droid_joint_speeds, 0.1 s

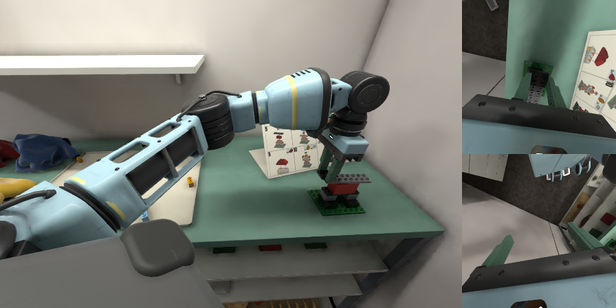R joints 33 119 48 122 -36 108 -126, 271 -310 326, 0 0 -100, 0 100 0, 110. L joints 127 23 -83 67 92 -102 6, 623 166 121, -2 0 -100, 62 78 -1, 31. Torso joints 343. Base. Head 48 34. Camera 194 66 422, 55 62 -56, 75 -66 0

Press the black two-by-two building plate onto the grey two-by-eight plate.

[-0.01, 0.01, 0.00, 0.01, 0.00, -0.01, 0.00, 0.00, 0.00, -0.52, -0.03, -0.85, -0.10, 0.00, -0.36, 1.00, 0.003, 0.000, 0.000, 0.00, 0.00, 0.00]
